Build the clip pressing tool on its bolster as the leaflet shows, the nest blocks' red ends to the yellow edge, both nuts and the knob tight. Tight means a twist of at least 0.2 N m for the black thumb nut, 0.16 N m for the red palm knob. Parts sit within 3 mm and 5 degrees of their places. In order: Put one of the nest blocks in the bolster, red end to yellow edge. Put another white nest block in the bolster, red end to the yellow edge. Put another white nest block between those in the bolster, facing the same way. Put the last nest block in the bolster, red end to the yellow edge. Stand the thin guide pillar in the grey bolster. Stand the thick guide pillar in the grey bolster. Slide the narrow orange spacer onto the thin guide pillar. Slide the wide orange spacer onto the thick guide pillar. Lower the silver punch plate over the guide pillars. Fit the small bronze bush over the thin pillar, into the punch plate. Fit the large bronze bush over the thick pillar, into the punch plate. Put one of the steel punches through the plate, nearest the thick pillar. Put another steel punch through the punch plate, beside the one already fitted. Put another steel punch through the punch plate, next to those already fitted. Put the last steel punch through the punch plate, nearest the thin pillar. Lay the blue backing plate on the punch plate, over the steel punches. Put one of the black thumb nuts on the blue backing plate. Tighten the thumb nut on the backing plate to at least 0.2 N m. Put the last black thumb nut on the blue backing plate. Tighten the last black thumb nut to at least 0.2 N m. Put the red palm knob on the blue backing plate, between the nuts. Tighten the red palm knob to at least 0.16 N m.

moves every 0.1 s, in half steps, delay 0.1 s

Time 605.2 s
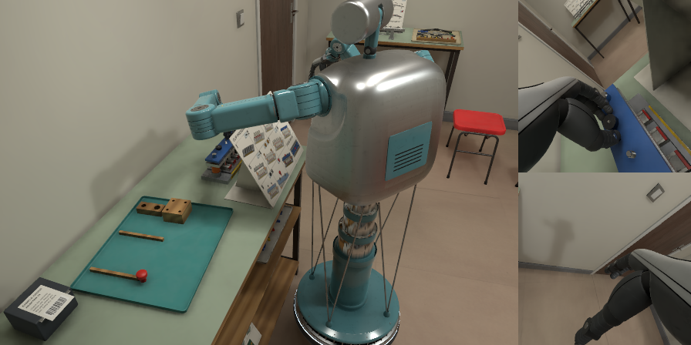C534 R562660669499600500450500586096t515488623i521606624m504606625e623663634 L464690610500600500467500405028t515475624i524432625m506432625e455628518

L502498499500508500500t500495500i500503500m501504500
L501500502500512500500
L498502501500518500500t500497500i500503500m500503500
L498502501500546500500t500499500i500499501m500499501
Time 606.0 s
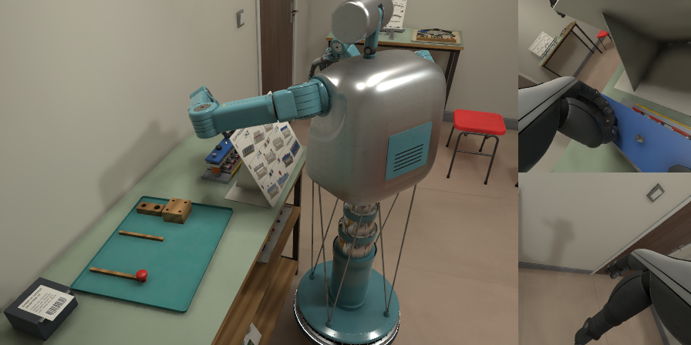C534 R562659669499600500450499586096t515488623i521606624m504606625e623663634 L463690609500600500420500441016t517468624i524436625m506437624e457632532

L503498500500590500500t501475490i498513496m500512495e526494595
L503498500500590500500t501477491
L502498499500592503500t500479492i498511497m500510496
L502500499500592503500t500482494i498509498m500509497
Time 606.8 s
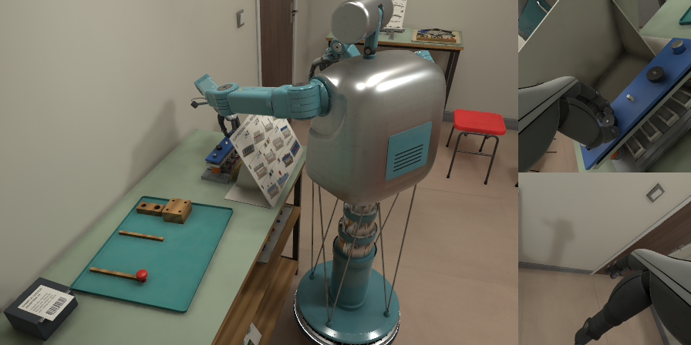C534 R562660670499600500450500586096t515488623i521606624m504606625e623663635 L464690610501600500413501549017t516469624i524436625m506437625e471630563

Lt499490497i499504499m500504499
Lt499492498i499503499m500503499
L499500498500496500500t500497499i500501499m500501499
L499500498500486500500t500501500i501500500m500499500
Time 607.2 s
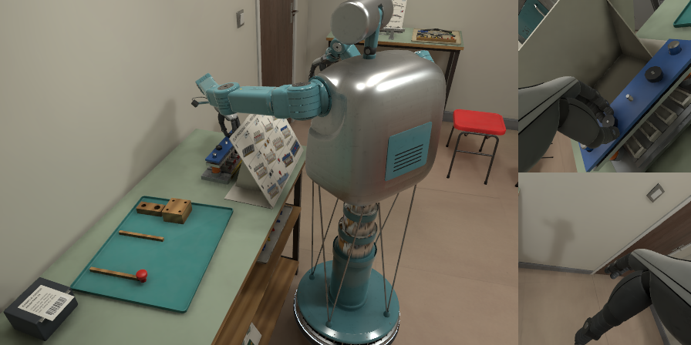C534 R562660669499600500450500586096t515488623i521606624m504606625e623663634 L464690610500600500413500549019t516470624i524436625m506437625e471630563

L499500498500456500500t500501500i500499500
L499500498500426500500t500501500i500498500m500498500e457504433
L497500500500410500500t501501500i500497500m500497500
L499500498500406500500t501502500i500497500m500497500
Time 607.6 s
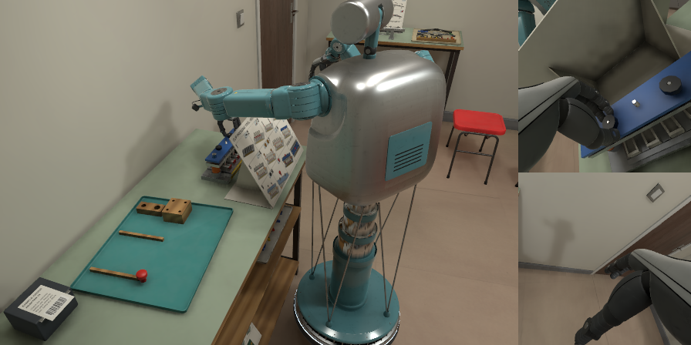C534 R562659669499600500449500586096t515488623i521606624m504606625e623663634 L464690609500600500401500513023t515472624i524434625m506435625e466631555

L500498500500406500500i500499500m500498500
L500498500502406499500t500502500m500498500
L500498500502406499500i500499500e475492403
L500500500502412499500t499501500
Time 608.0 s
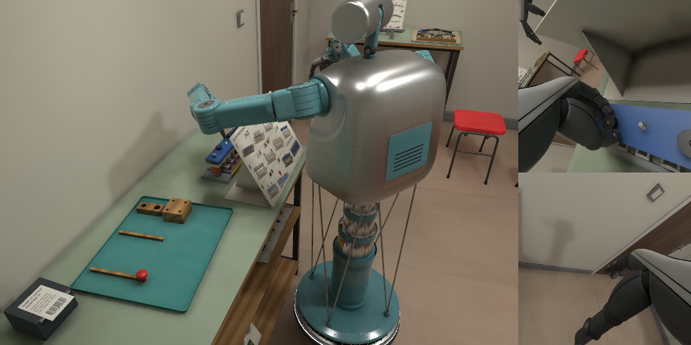C534 R562660669499600500449500586096t515488623i521606624m504606625e623663634 L464690609499600499415499447027t516474624i524432625m506432625e458633535

L503500500503446498500
L503500500502480499500
Lt500501500m501500500
hold
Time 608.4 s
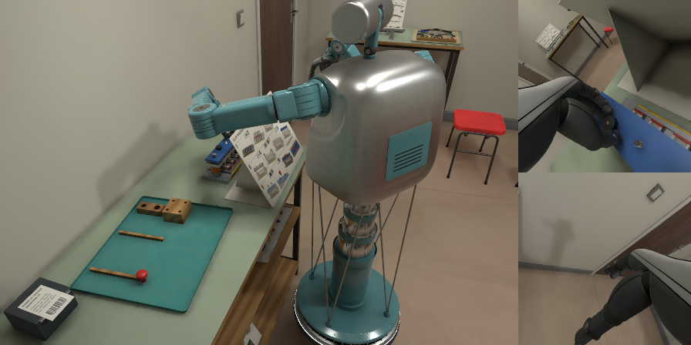C534 R562659669499600500450499586096t515488623i521606624m504606625e623663635 L464690610500600500437500422028t515475624i524431625m506431625e456631524

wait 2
Lt500495500i500504500m500505500
hold
Lt500495500i500504500m500505500
Lt500501500i500504500m500504500
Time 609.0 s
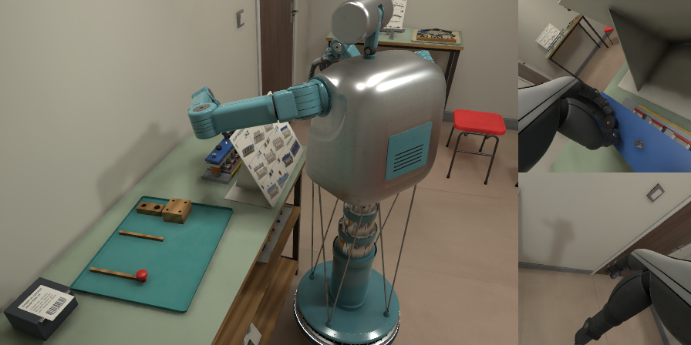C534 R562659669499600500450499586096t515488623i521606624m504606625e623663635 L464690610500600500437500422023t515472624i524434625m507435625e456631524

Lt500499500i500499500m500501500
Lt501484495i499506498m499507497
Lt503469488i498512496m499513494
Lt504464484i497516495m499516492
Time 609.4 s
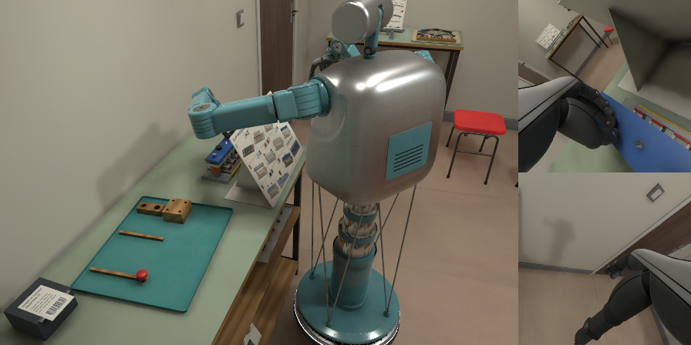C534 R562659669499600500450499586096t515488623i521606624m504606625e623663635 L464690609500600500437500422018t515470624i524437625m506437625e456631524

L500498500500516500500t504469487i498514495m499515493
L500498500500544500500t503476491i498511497m499512495
L501498502500564500500t502479493i498510497m500511496
L501498502500572500500t501481494i498509497m500510496
